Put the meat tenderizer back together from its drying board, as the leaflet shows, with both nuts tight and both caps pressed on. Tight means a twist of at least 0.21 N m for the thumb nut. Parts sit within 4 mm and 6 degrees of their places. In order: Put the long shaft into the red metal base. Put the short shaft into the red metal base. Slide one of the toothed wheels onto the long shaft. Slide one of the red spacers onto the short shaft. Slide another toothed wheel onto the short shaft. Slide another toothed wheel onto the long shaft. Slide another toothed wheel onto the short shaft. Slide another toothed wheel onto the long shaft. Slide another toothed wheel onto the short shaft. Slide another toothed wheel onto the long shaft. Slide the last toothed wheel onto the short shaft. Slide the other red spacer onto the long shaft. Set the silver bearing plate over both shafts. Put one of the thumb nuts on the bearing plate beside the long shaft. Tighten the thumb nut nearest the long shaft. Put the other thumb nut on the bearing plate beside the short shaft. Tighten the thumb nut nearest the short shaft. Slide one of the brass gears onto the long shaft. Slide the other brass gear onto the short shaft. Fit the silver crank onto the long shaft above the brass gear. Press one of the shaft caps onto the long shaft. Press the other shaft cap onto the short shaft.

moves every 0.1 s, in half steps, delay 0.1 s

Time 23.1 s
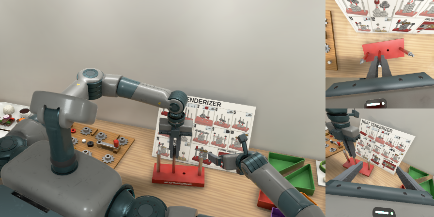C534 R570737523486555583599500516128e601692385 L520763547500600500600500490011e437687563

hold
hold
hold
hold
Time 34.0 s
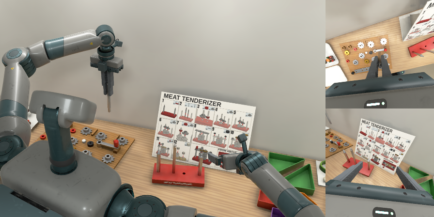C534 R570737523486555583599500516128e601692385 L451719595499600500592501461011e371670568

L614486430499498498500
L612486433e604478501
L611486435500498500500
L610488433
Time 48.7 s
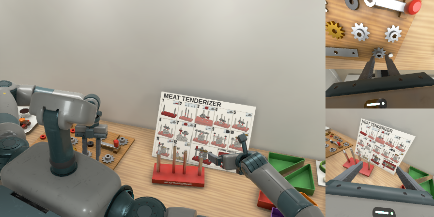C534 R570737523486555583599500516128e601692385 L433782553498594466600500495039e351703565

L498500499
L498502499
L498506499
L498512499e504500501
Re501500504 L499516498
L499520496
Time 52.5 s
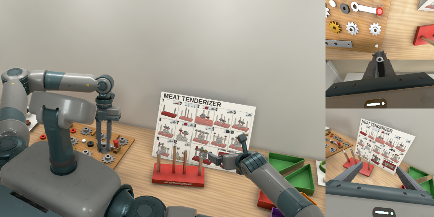C534 R570737523486555583599500516128e601692385 L449756551498594466600500493025e366691570

L592412488500502500500
L590414488500504500500e599450505
L589420491
L591432490
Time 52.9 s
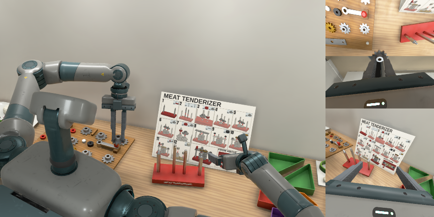C534 R570737523486555583599500516128e601692385 L464742550497594466600500491025e382683572

L593444492
L597456491501502498500
L601468492
L601480492
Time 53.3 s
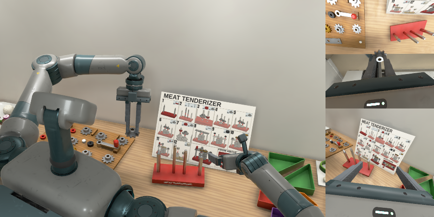C534 R570737523486555583599500516128e601693385 L479733548496594466600500490025e397677572

L601492492e606490480
L603498489
L604498487
L602496487
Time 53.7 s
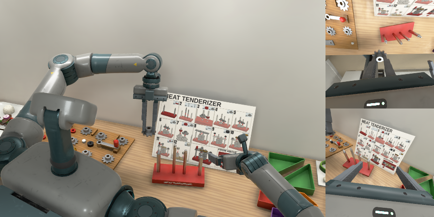C534 R570737523486555583599500516128e601693385 L496731547496594466599500489025e414676569

L594498489
L581506493
L567514496
L553522498
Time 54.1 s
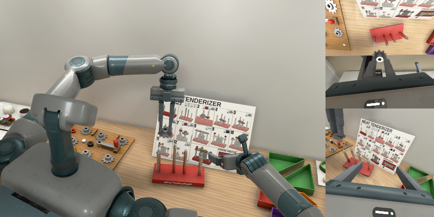C534 R570737523486555583599500516128e601693385 L511730546496594466599500489025e429676565

L541528497
L526532497
L514534496500500500500
L502532499
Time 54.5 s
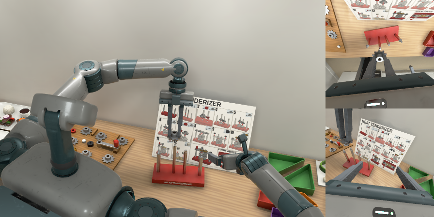C534 R570737523486555583599500516128e601693385 L519735545497594466599500489025e437678562

L498530501
L496522501
L498514499
L498506499
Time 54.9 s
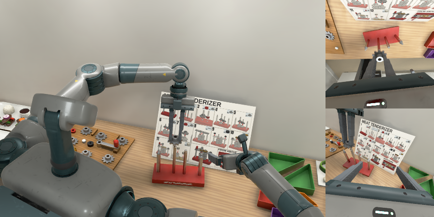C534 R570737523486555583599500516128e601693385 L520740545496594466599500489025e438681562

hold
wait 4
L496498499
L494498500
hold
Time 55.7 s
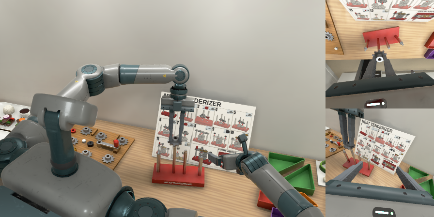C534 R570737523486555583599500516128e601693385 L520741545497594466599500489025e438682562

hold
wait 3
L498500499
L496502499
L496506499
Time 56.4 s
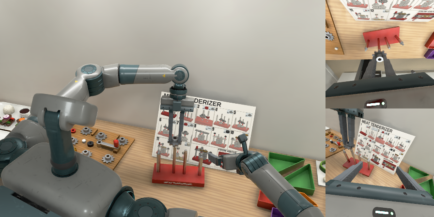C534 R570737523486555583599500516128e601693385 L520741546497594466599500489025e438682562

L496508499
L498510501
L498512501
L498514501
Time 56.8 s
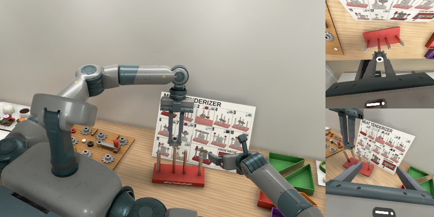C534 R570737523486555583599500516128e601693385 L520742546497594466599500489025e437683562

L498516499
L496514499
L496510499
L496506499e504498499
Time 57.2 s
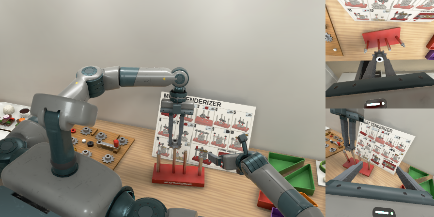C534 R570737523486555583599500516128e601693385 L520745546496594466599500489025e438684563

hold
hold
hold
hold
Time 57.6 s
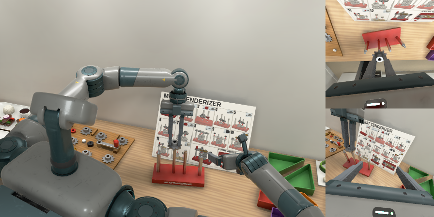C534 R570737523486555583599500516128e601693385 L520746546497594466599500489025e437684563

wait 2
L498498501
L498500501
L500504500
L500506500
L500508500
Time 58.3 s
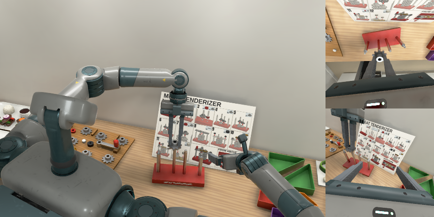C534 R570737523486555583599500516128e601693385 L520746546497594466599500489025e438684563

L498508501
L498510499
L496508499
L496508499
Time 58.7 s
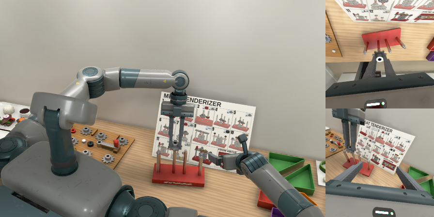C534 R570737523486555583599500516128e601693385 L520748546497594466599500489025e438685563

hold
hold
L498500499
hold
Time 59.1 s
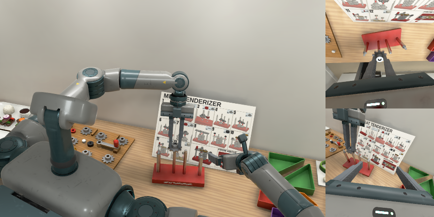C534 R570737523486555583599500516128e601693385 L520749546497594466599500489025e438686563

hold
L496500499
L495504497
L495508497
L497512497
L498518499
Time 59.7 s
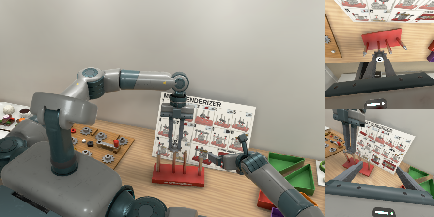C534 R570737523486555583599500516128e601693385 L520750546497594466599500489025e438686563

L498524499
L498532501
L498538501
L498542501
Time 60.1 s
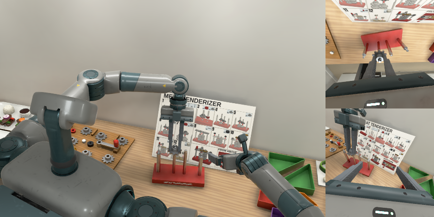C534 R570737523486555583599500516128e601693385 L520754546497594466599500489025e438688563

L496544499
L495542497
L495542497
L495542497
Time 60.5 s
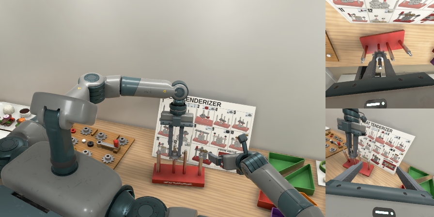C534 R570737523486555583599500516128e601693385 L520761546496594466599500489025e438692563

L495540497
L497540497
L497542497
L497544497
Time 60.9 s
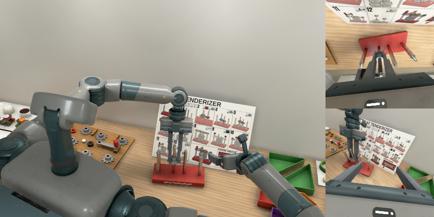C534 R570737523486555583599500516128e601693385 L520767546497594466599500489025e438696563

L498542499
L498542499
L498542501
L500538500
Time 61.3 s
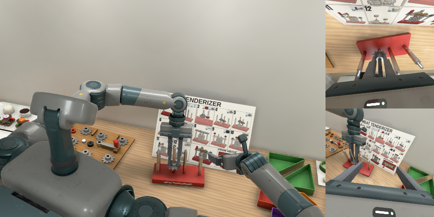C534 R570737523486555583599500516128e601693385 L520774546497594466599500489025e438701563

L500534500
L499528498
L498524499
L497516497
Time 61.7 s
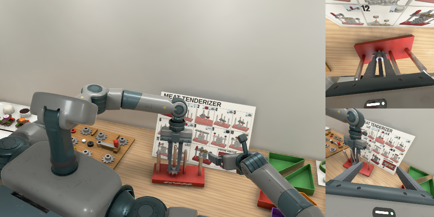C534 R570737523486555583599500516128e601693385 L520780546496594466599500489025e439704562

L498510499
hold
L497502497
hold
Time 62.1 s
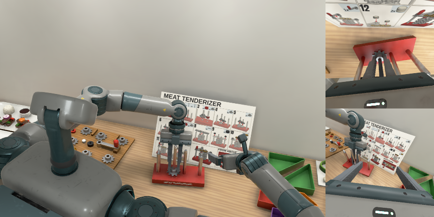C534 R570737523486555583599500516128e601693385 L520783546497594466599500489025e439706562

hold
L497500497
L496502499
L496504499
hold
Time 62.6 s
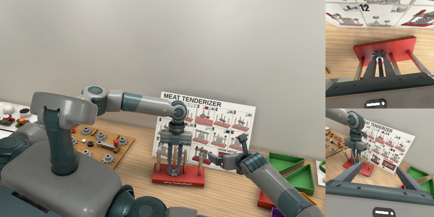C534 R570737523486555583599500516128e601693385 L520783546497594467599500489025e439706562

hold
L497502497500500500515
L497502497500500500507
L498500499
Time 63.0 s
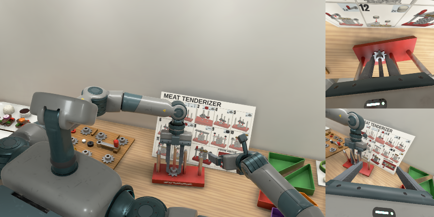C534 R570737523486555583599500516128e601693385 L520783546497594466599500489040e439706562

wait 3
L498494499
L497486497
L499472498
L499456498
